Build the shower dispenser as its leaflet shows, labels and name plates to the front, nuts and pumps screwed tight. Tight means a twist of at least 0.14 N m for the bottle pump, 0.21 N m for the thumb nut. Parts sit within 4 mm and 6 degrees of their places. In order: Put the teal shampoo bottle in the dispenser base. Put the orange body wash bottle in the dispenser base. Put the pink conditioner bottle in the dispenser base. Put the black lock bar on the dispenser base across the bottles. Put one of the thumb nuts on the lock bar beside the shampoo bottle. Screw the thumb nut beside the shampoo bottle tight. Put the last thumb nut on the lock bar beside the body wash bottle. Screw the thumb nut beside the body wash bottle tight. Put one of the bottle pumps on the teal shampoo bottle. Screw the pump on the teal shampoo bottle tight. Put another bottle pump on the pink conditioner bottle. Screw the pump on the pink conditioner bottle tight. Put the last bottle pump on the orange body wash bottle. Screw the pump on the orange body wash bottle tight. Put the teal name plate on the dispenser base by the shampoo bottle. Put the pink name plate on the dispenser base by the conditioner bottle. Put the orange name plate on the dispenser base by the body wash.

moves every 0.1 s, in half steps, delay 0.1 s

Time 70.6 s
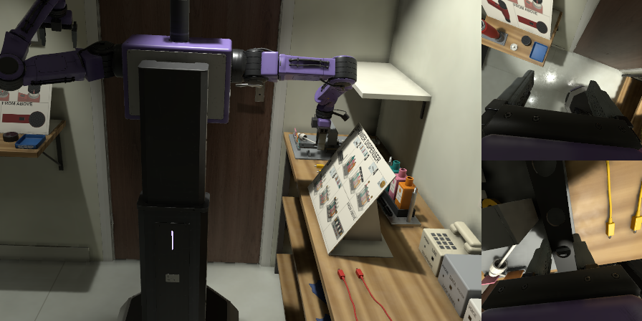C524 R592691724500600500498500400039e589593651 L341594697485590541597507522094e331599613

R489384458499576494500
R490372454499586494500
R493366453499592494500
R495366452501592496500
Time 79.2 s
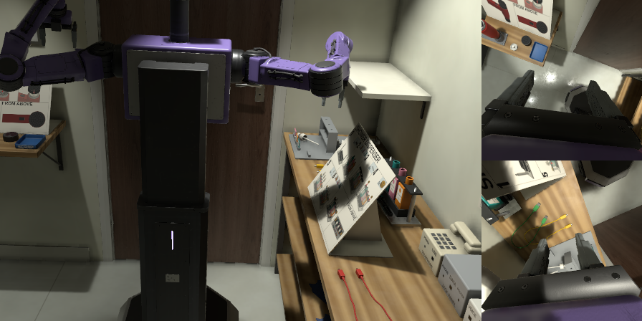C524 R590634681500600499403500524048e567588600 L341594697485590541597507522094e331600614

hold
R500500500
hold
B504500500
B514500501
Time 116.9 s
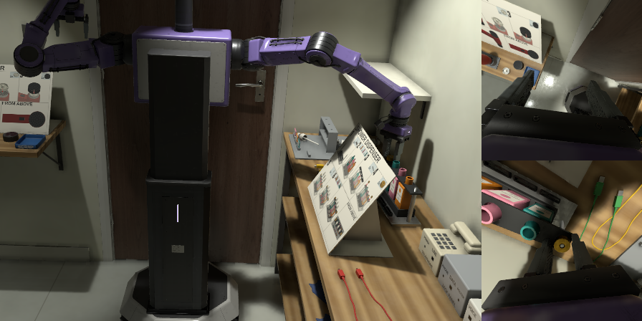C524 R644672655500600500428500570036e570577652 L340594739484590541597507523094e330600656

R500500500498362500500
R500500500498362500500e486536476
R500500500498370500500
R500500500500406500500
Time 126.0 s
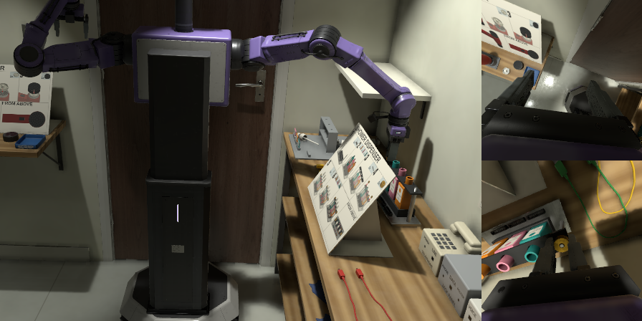C524 R644672655500600500522500597025e573572658 L339594739484590541597507523094e330600656

R500500498498638500500
R500500498498638500500
R500500498498638500500
R500500498498638500500
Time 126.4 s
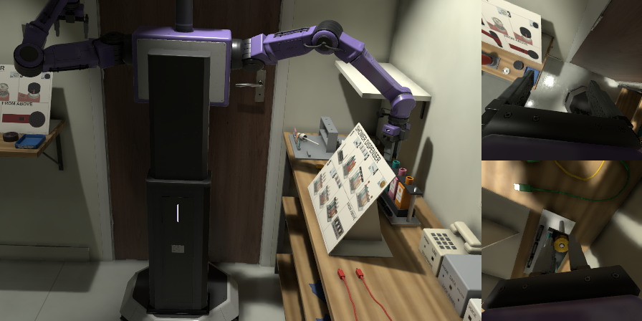C524 R644672655500600500585500553025e576569665 L340594739484590541597507523094e330600656

R499500498498638500500e515492539
R499500498498638500500
R499500498500614500500
R499500498500574500500
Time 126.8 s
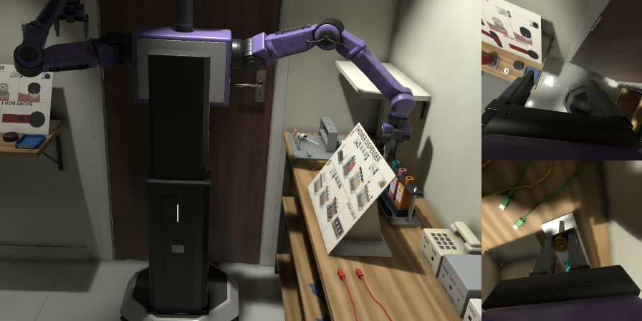C524 R644672655500600500599500487025e578567671 L340594739484590541597507523094e330600656

hold
hold
hold
hold
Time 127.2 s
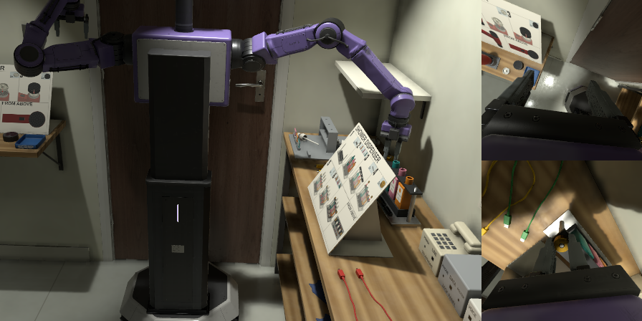C524 R644672655500600500590500456025e579567674 L340594739484590541597507523094e330600656

R499500498498498500515
R499500498498498500511
R500500500500498500500
hold
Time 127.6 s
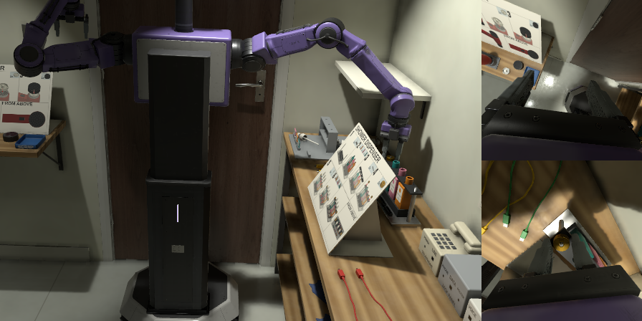C524 R644672655500600499590499456036e579567674 L340594739484590541597507523094e330600656

R501500502500492500500
R500500502500456500500
R500500502500414500500
R500500500500382500500
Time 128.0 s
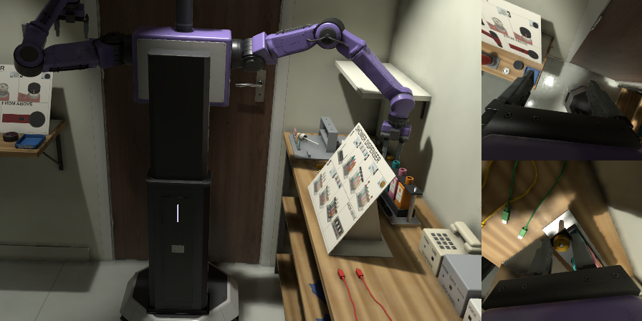C524 R644672655500600499595500468036e579567674 L340594739484590541597507523094e330600656

R500498498500368500500
R500500500500364502500
R500500500500362502500
R500500500500362502500e483516454
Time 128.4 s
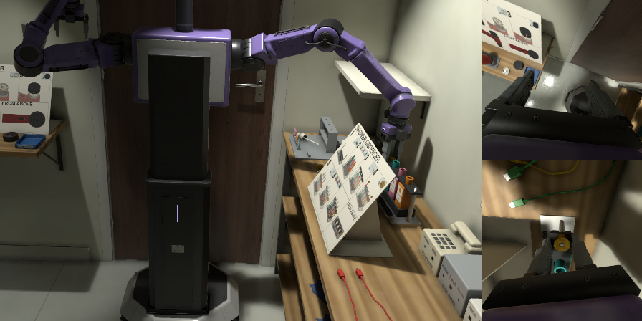C524 R644672655500600500592500540036e577568668 L339594739484590541597507523094e330600656

R500500500500362500500
R500500500500362500500
R500500500500362500500
R500500500500362500500
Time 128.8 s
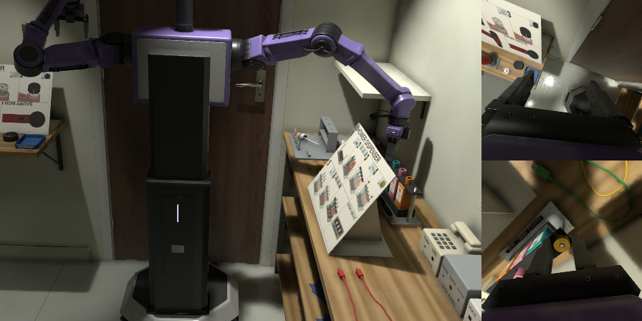C524 R644672655500600500537500593036e574571661 L340594739484590541597507523094e330599656

R500500500500362500500e482530458
R500500500500362502500
R500500498500362502500
R500500498500362500500
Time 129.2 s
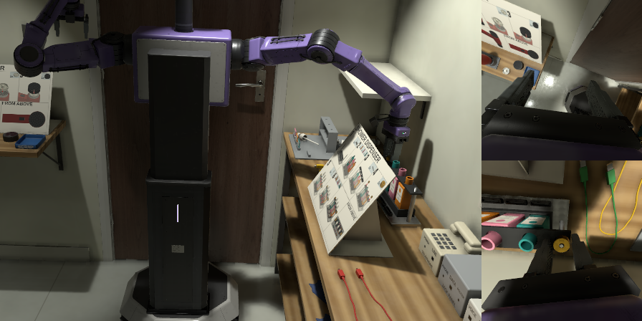C524 R644672655500600500460500592036e572575654 L340594739484590541597507523094e330600656

R500500500500370500500e483532469
R500500500500406500500
hold
R500500500500480500500
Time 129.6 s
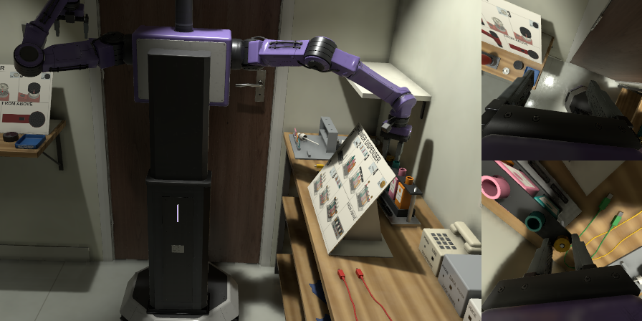C524 R644672655500600500412500548036e569580649 L340594739484590541597507523094e330599656

hold
hold
R500500500500500500464
hold
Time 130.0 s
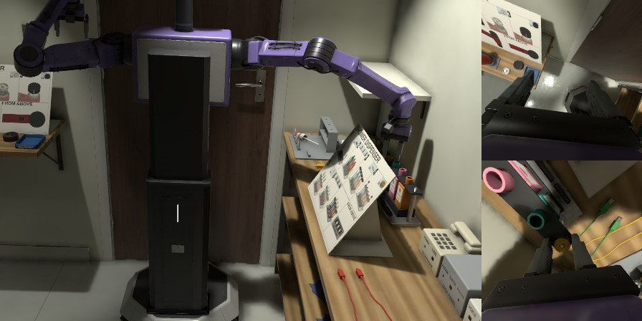C524 R644672655500600500410500543036e569581649 L340594739484590541597507523094e330600656

R500500500
hold
R500500500500508500500
R500500500500544500500
R500500500500586500500
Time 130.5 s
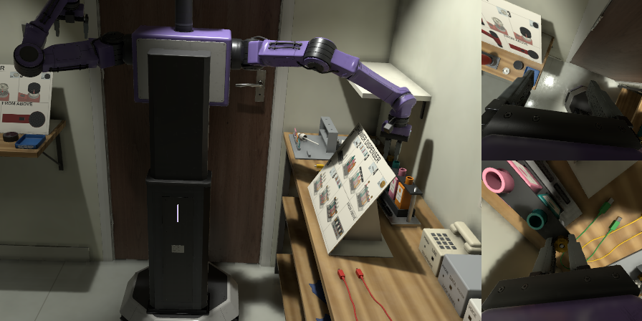C524 R644672655500600500410500544025e569581649 L339594739484590541597507523094e330600656

R500500500500618500500e512472526
R500500500498632500500
R500500500498636500500
R500500500498638500500
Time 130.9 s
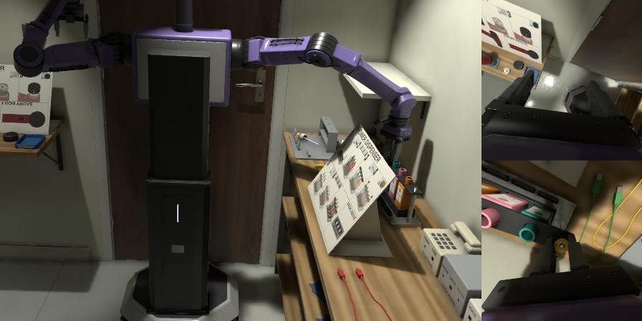C524 R644672655500600500447500585025e571577652 L339594739484590541597507523094e330600656

R500500498498638500500e516474535
R500500498498638500500
R500500498498638500500
R500500498498638500500
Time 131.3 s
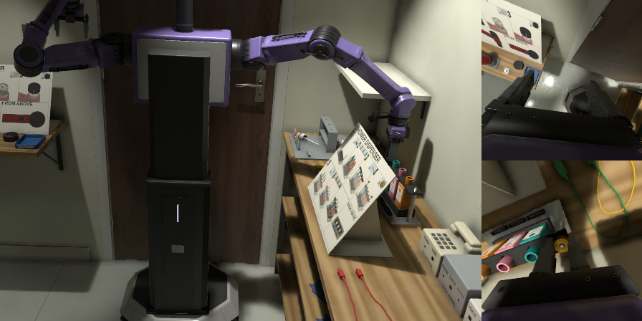C524 R644672655500600500522500597025e573572658 L339594739484590541597507523094e330600656

R500500498498638500500
R500500498498638500500
R500500498498638500500
R500500498498638500500e515492539
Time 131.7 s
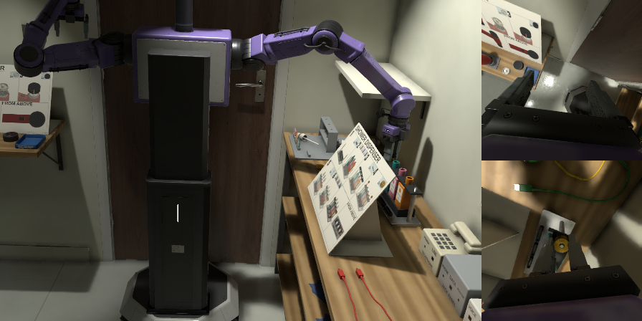C524 R644672655500600500585500553025e576569666 L340594739484590541597507523094e330600656

R500500498498638500500
R499500498498632500500
R499500498498596500500
hold
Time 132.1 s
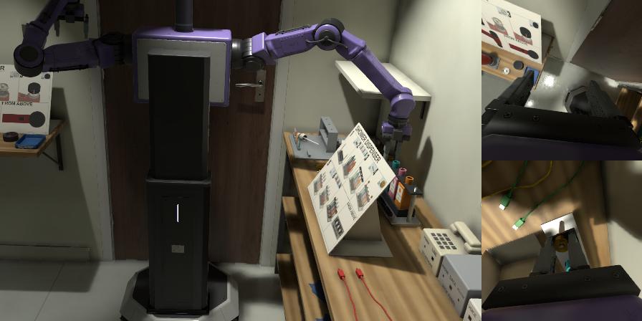C524 R644672655500600500598500478025e579567672 L340594739484590541597507523094e330600656

hold
hold
hold
R499500498
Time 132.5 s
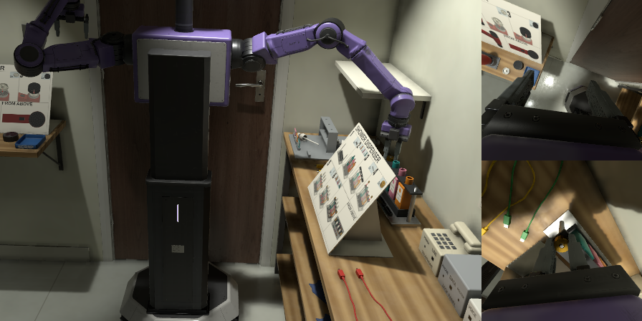C524 R644672655500600500590500456025e579567674 L340594739484590541597507523094e330600656

R499500498500498500514
R499500498500498500511
hold
hold
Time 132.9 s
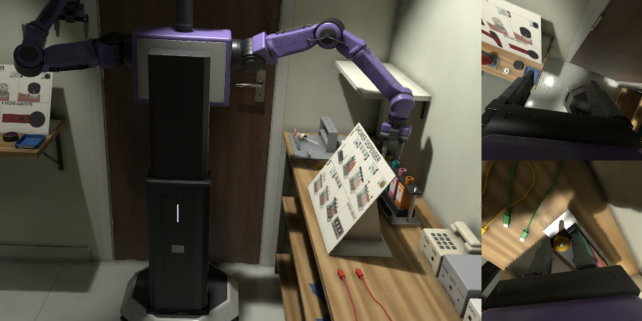C524 R644672655500600500590500456036e579567674 L340594739484590541597507523094e330600656

R500500502500476500500
R500500502500434500500
R500500500500396500500
R500498498500374500500
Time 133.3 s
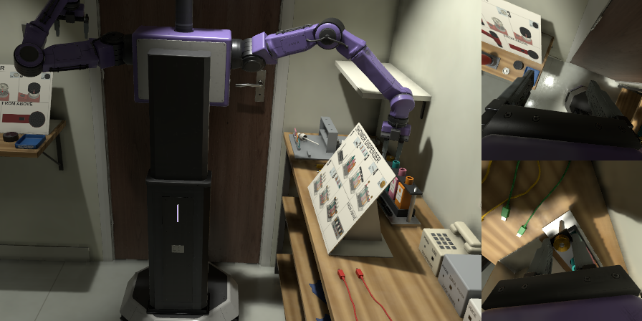C524 R644672655500600500597500475036e579567673 L340594739484590541597507523094e330600656

R500500498500366500500
R500500500500364502500
R500500500500362502500e483516454
R502500500500362500500
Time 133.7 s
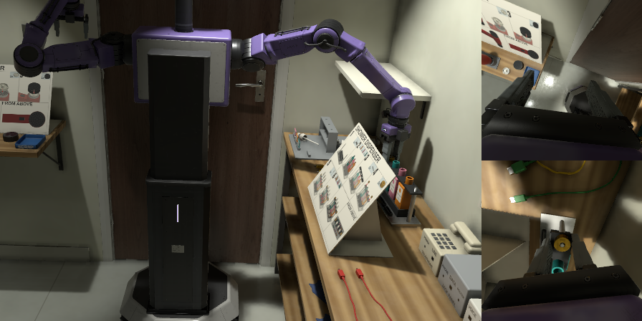C524 R644672655500600500588500548036e577568667 L339594739484590541597507523094e330600656

R500500500500362500500
R500500500500362500500
R500500500500362500500
R500500500500362500500e481526460
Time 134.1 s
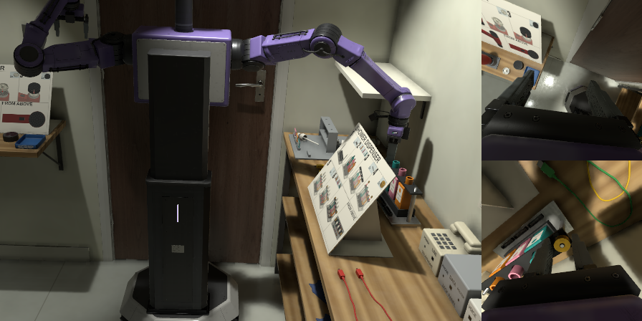C524 R644672655500600500528500596036e574571660 L340594739484590541597507523094e330600656

R500500500500362500500
R500500500500362500500
R500500500498362500500e484532465
R500500500498362500500
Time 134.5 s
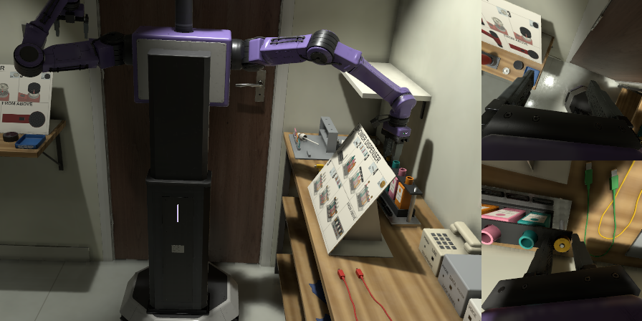C524 R644672655500600500451500587036e571576654 L340594739484590541597507523094e330600656

R500500500498386500500
R500500500500428500500
R500500500500466500500
hold
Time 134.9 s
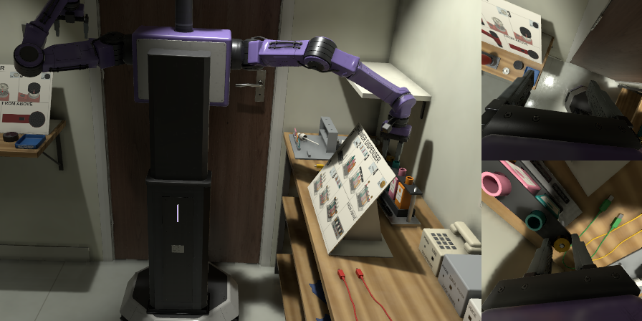C524 R644672655500600500411500546036e569580649 L340594739484590541597507523094e330600656

hold
hold
R500500500500500500464
hold
